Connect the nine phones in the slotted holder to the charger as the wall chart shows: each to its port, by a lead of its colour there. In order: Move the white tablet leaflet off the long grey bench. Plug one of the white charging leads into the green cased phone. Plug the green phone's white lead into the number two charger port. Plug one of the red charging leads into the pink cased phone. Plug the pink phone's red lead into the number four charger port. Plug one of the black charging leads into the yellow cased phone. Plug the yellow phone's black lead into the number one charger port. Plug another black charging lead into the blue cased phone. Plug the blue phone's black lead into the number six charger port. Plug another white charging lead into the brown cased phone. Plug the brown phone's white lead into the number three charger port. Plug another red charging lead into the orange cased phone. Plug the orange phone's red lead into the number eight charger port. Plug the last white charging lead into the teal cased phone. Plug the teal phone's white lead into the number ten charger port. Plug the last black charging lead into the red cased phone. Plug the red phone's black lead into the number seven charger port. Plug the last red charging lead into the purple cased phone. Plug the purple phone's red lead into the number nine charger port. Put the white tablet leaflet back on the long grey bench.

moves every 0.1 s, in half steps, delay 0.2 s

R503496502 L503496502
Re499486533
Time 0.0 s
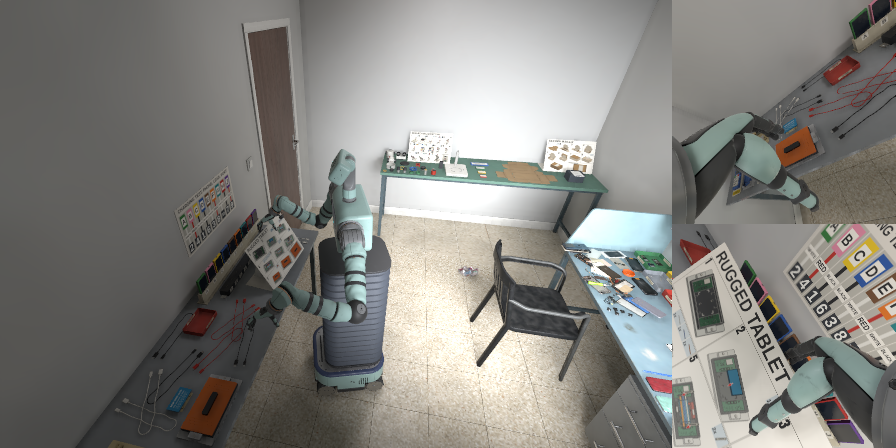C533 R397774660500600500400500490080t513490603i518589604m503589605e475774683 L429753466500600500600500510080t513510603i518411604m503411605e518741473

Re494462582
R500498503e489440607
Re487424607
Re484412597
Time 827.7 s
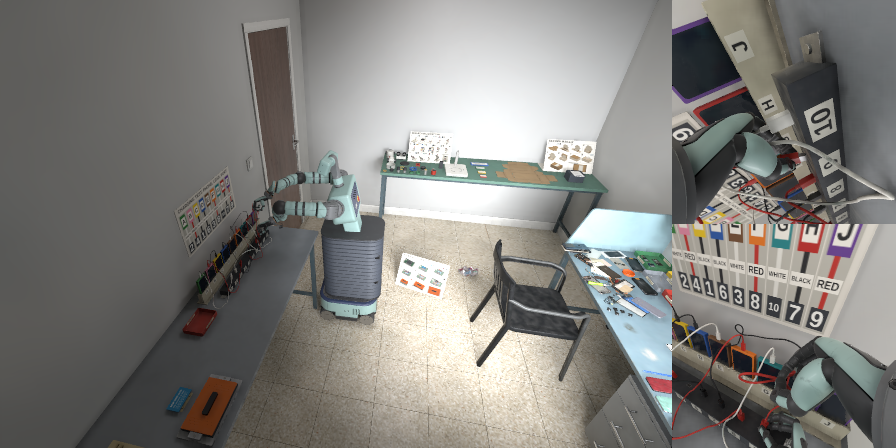C533 R370777718486581443401495516000t515532591i516543592m506537556e433758804 L366822716471543414595504470000t508468604i518457606m508453606e414754691

L506496499
L506490499
L503484500
L503486500
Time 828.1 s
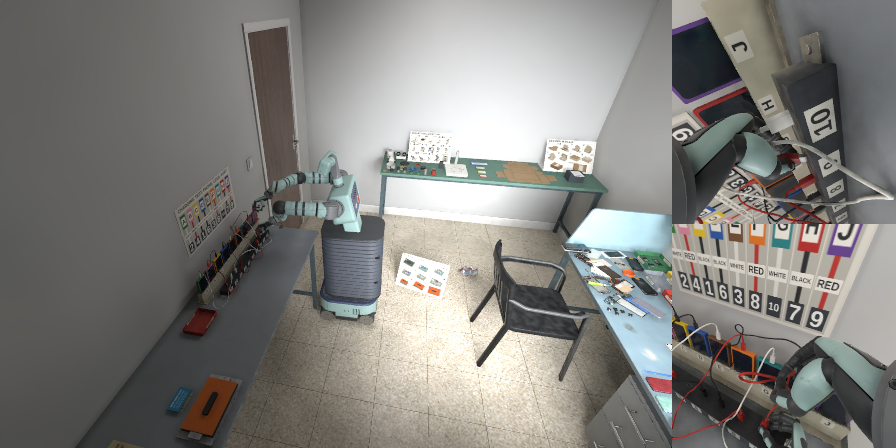C533 R370777718486581443401495516000t515532591i516543592m506537556e433758804 L367822716472543414595504470000t506468603i518459605m509452606e414753691

hold
L503494502
hold
hold
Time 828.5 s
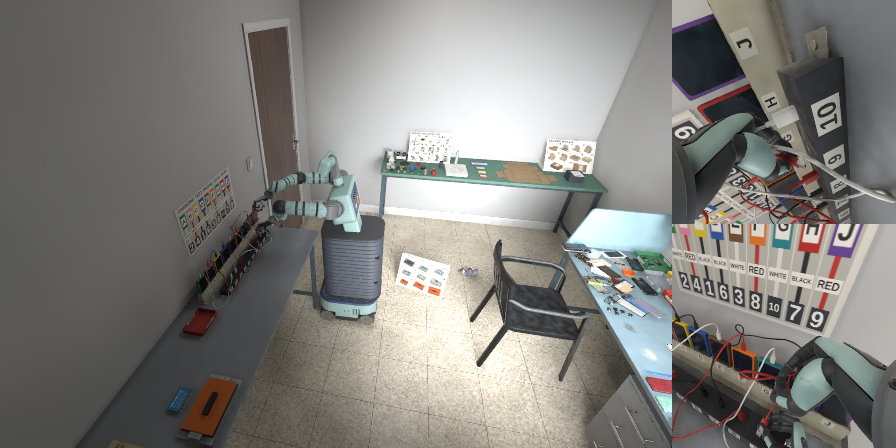C533 R370777718486581443401495516000t515532591i516543592m506537556e433758804 L367820715472543414595504470000t503467603i518461604m509452607e414752691

R504488501 L503484502t513469484i498518489
R506476502 L505470504500498500500
R509458502 L508454509501496498500
R512440502 L510440516502496497500
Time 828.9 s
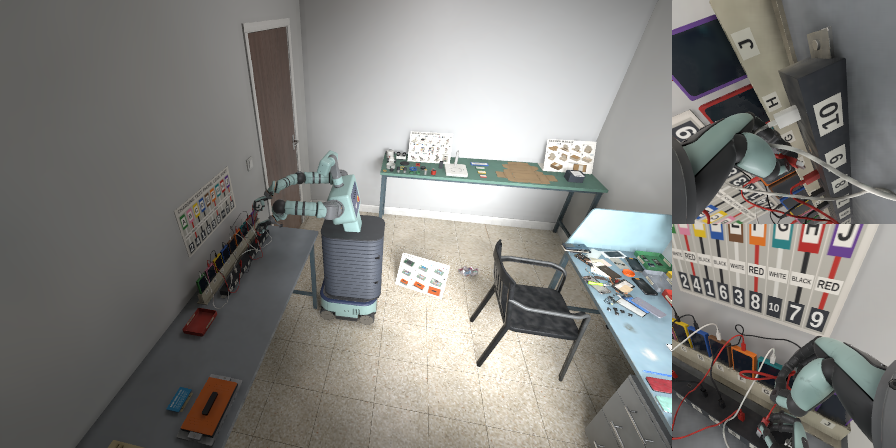C533 R370777718486581443401495516000t515532591i516543592m506537556e433757804 L367819716472543414595504470000t503467603i517462604m509452607e414752691

R514418501 L514422524502494497500
R516404502 L515408530502494497500t517476487i499508495
R516402502e511444486 L514406531504494495500t514481489i500501500
R514412501e512450484 L513414528504494495500
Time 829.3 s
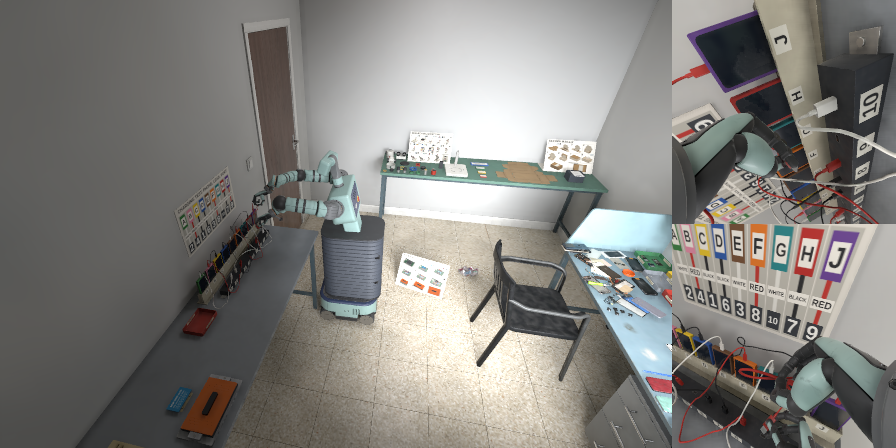C533 R372761717486581443401495516000t515532591i516543592m506537556e435747802 L369804720476546414597502474000t502456599i516477595m510447608e417740691

R512434502e510466485 L511436522502494497500
R510454500e509476492 L509456515
R507476501 L505476509500498500500
L503492502
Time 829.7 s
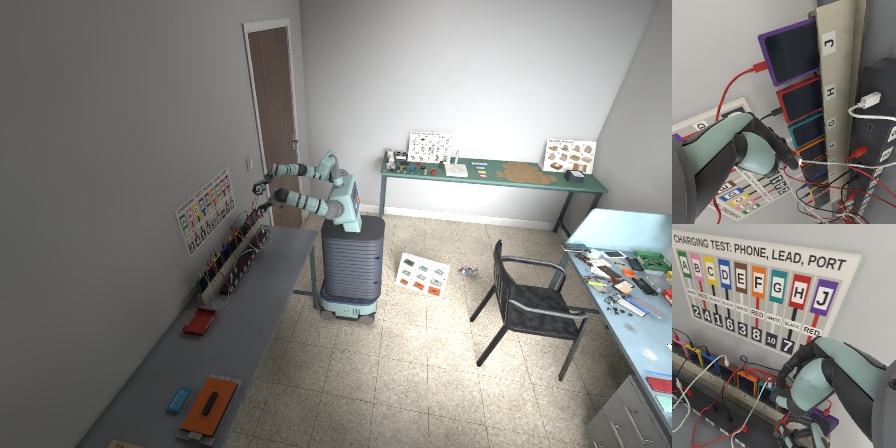C533 R374745718487581443401495516000t515532591i516543592m506537556e437738800 L372788725481549415598500478000t504456599i516476597m510447608e420731693

R502496501
hold
Lt511483491
Lt505492497i500501500m496510497
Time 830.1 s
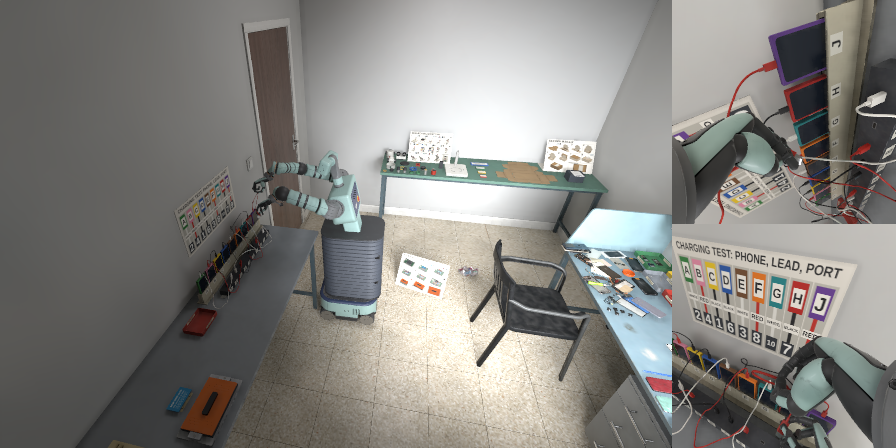C533 R374743718486581443401495516000t515532591i516543592m506537556e437738799 L372787725481548415598500478000t504456599i516476597m510447608e420731693

Lt500501500i500499500m500500501
Lm501499500
Lt501501500i500497501m501499499
Lt501502500i500496501m501499499
